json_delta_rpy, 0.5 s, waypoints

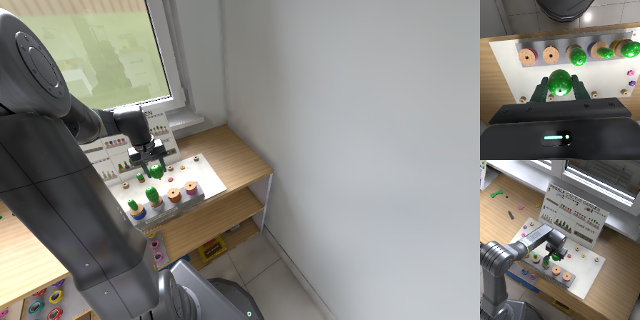R 414 -262 199, 0 1 -100, 37 93 1, 46. Base. Camera -121 -68 701, 43 -59 -69, -81 -59 0

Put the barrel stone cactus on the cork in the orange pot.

{"arm": {"position": {"x": -35.8, "y": -12.0, "z": -56.5}, "rotation": {"roll": -0.1, "pitch": 0.3, "yaw": 0.0}, "grip": 0.33}}
